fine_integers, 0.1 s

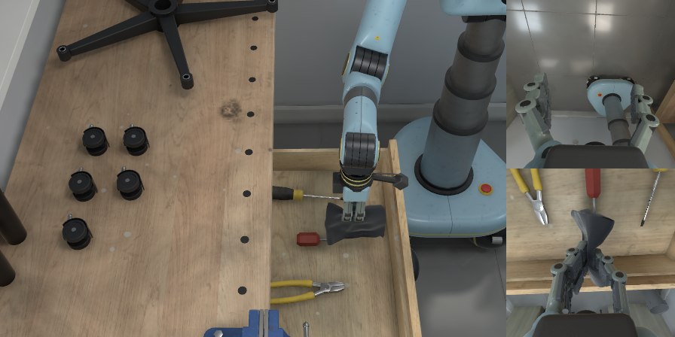R 563 -382 139, -1 0 -100, -100 1 1, 4. L 616 241 203, -1 0 -100, 0 -100 0, 104. Camera 1361 -504 1362, -60 -7 -80, -3 100 -6
56344,-38169,13924,22045,-22289,-90,374,61556,24144,20346,31412,-5,-213,10396

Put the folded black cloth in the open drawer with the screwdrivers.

55640,-37635,10668,22204,-22218,16,36,61495,24107,20380,31409,-5,-215,10400
